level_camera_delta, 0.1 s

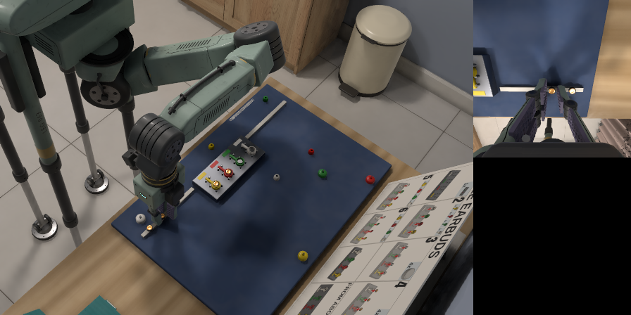R -74 970 532, 0 100 0, -63 0 -78, 17. Base. Camera 1006, 6 82 57, 100 -8 0

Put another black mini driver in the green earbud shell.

R500500500500500500492
